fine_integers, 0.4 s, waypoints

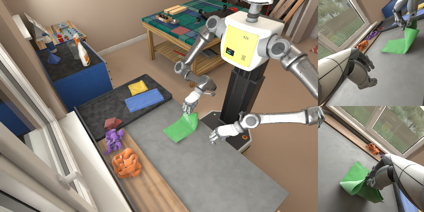R 532 9 119, 22 0 -98, 98 1 22, 0, tips 17 40 135, 25 54 136, 7 54 136, -11 51 131. L 552 275 124, 15 -10 -98, -81 56 -18, 30, tips 15 -28 134, 25 -74 135, 7 -74 135, -11 -74 131. Base. Camera 1138 607 1061, -37 -59 -72, -81 59 -7
53230,921,11852,20935,21194,2322,0,1676,4031,13521,2509,5359,13553,698,5358,13638,-1147,5147,13144,55170,27520,12371,-14175,26987,-2429,3036,1477,-2765,13436,2489,-7418,13539,681,-7424,13535,-1130,-7408,13133,0,0,0

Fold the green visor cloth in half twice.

57691,1208,11934,22299,22405,-324,0,1874,5729,12933,2289,4536,13269,623,4733,13377,-1148,5195,13140,55177,27519,12380,-14176,26990,-2429,3081,1495,-2771,13437,2510,-7434,13607,685,-7431,13526,-1127,-7459,13165,-12,0,0
